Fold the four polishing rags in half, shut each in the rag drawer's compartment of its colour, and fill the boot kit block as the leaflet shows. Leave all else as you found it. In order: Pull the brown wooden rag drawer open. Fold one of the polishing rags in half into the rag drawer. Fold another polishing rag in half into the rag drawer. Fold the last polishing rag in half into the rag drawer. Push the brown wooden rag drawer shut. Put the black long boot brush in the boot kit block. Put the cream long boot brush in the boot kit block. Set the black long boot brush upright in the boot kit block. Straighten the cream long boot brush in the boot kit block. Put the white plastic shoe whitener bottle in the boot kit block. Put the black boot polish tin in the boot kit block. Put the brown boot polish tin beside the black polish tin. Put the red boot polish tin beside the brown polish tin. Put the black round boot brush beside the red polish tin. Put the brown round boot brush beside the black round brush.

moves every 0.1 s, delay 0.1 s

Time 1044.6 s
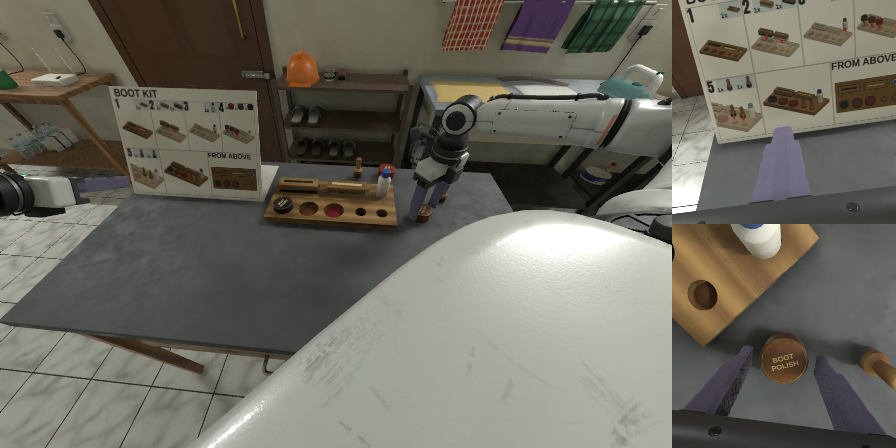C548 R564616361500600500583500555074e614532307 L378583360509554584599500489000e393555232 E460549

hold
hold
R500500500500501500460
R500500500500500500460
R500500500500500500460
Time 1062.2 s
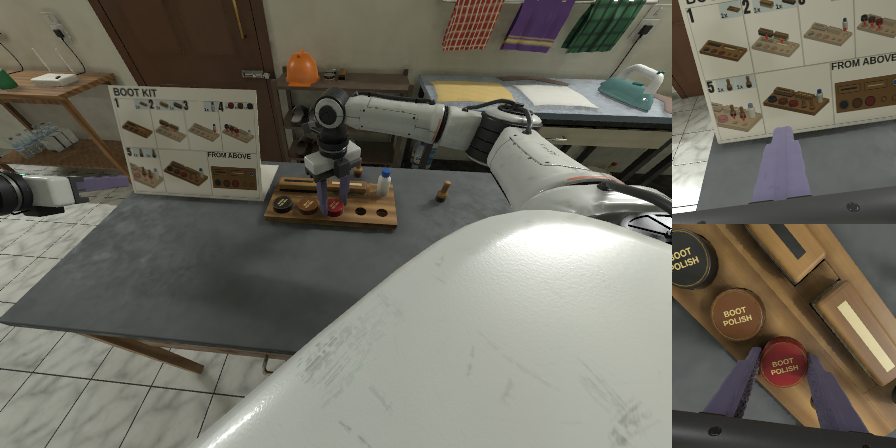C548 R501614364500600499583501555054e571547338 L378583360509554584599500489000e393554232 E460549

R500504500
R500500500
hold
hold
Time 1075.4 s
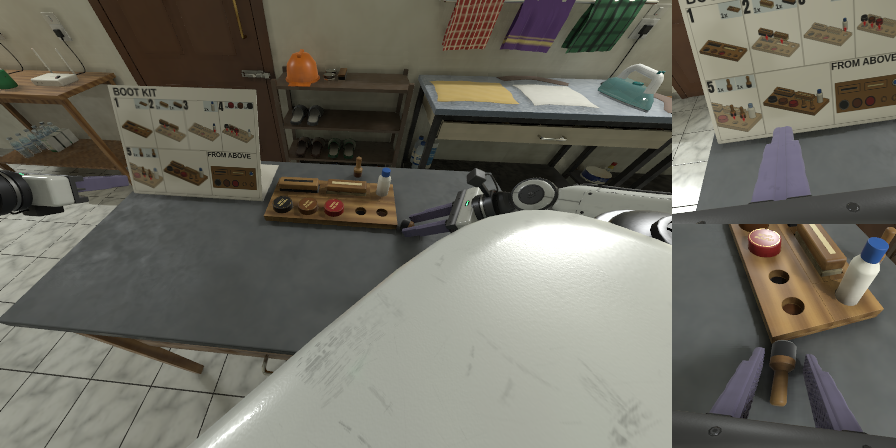C548 R551617349441571537553500585047e627536266 L378582360509554584599500489000e393554232 E460549

hold
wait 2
R500500501500500500496
hold
R500500500
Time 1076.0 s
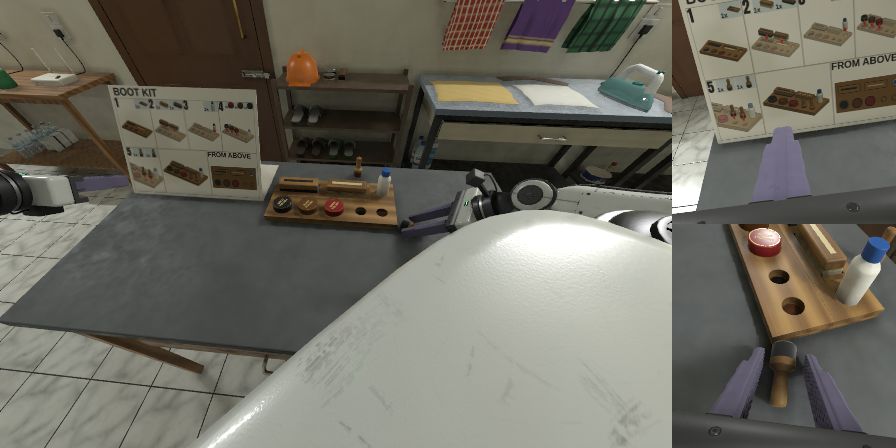C548 R551617349441571537553500585043e627536266 L378582360509554584599500489000e393554232 E460549

R500500500500500500496
hold
R500500500500500500496
hold
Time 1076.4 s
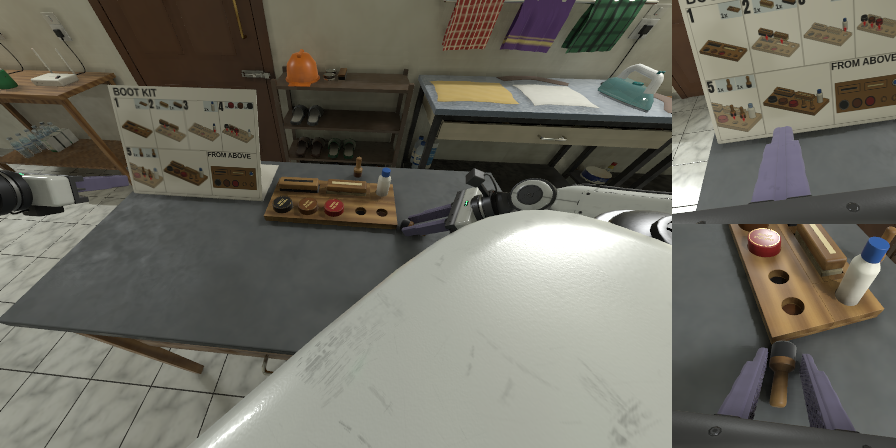C548 R551617349441571537553500585035e627536266 L378582360509554584599500489000e393554232 E460549

R500500500500500500496
hold
R500500500500500500496
hold
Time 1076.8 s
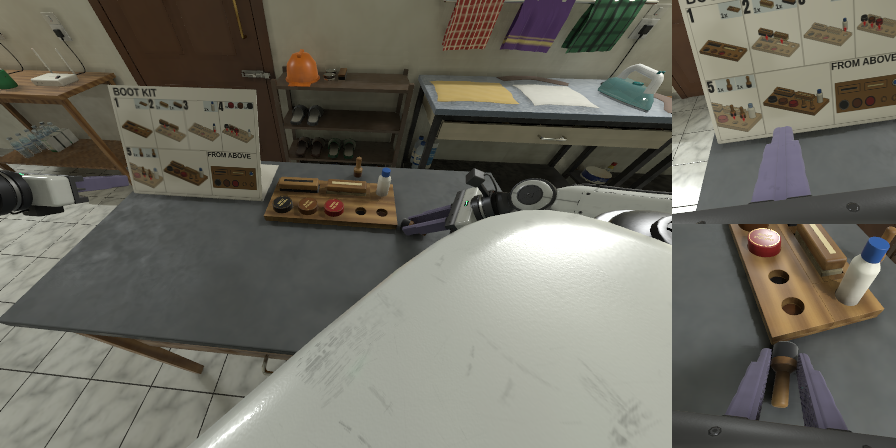C548 R551617349441571537553500585029e627536266 L378582360509554584599500489000e393554232 E460549

R500500500500500500496
hold
R500500500500500500496
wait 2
R500499500
R500497499
R500495499
R500493500499500498500
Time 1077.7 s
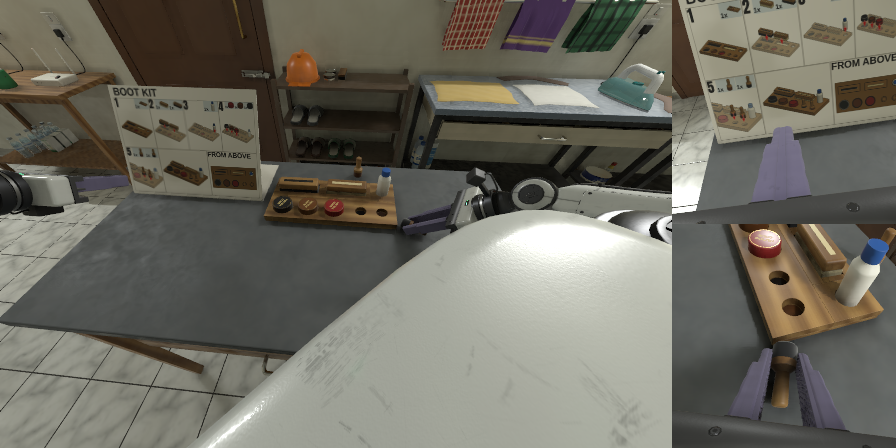C548 R551616349441571538553500585029e627536265 L378582360509554584599500489000e393554232 E460549

R499492500499499496500
R498492500499498494500
R499492501499497493500
R498492501498497491500
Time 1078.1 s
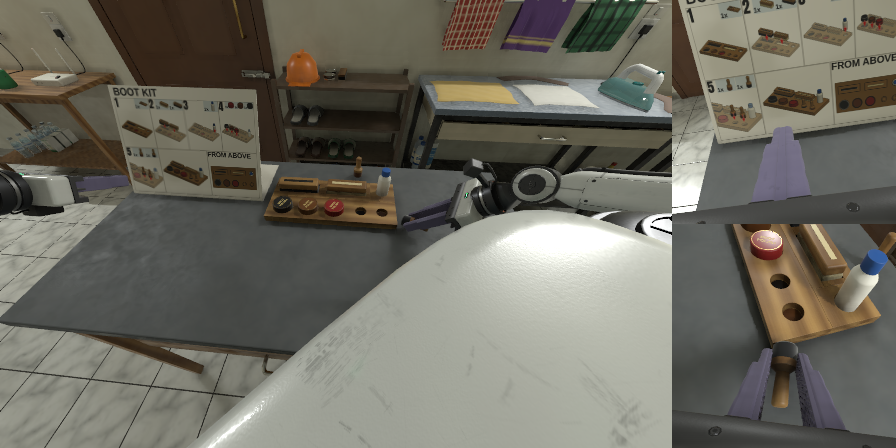C548 R551612349446577535551497586029e627530269 L378582360509554584599500489000e393554232 E460549

R497493501498497490500
R497494502497496489500
R495494502497496488500
R494495503497496488500
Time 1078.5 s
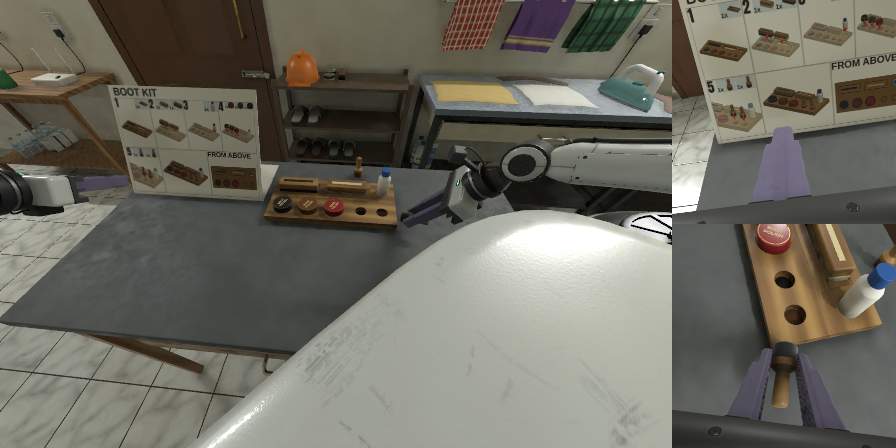C548 R549609350458586528545493589029e625526278 L378582360509554584599500489000e393554232 E460549

R493496503498496488500
R492497504498496488500
R491498504497496488500
R490498505497496488500
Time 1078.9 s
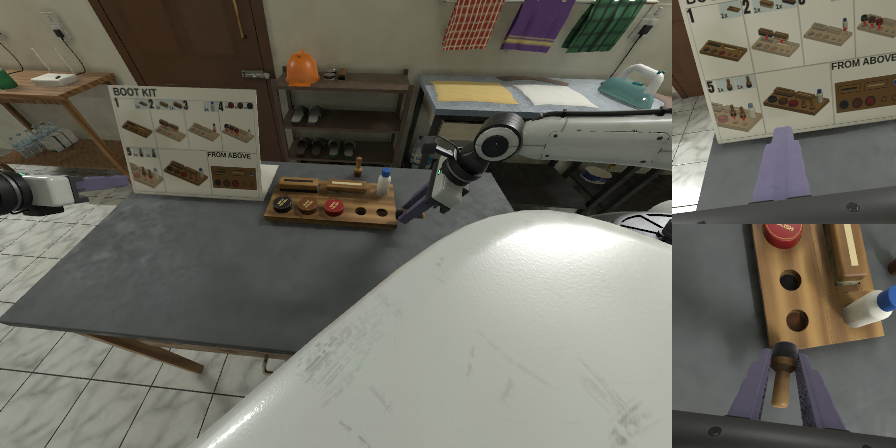C548 R546608351473594522538489592029e622527292 L378582360509554584599500489000e393554232 E460549

R489499505498496488500
R489499505498496488500
R489498504498496488500
R489498504498496488500
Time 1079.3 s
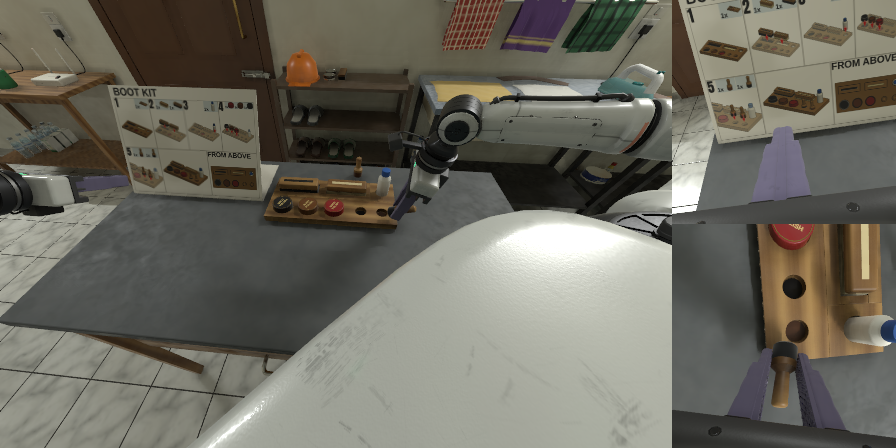C548 R541607353490598517530487595029e614532307 L378582360509554584599500489000e393554232 E460549

R489499504497496488500
R490499505497496488500
R490499504498496488500
R490500504498496488500
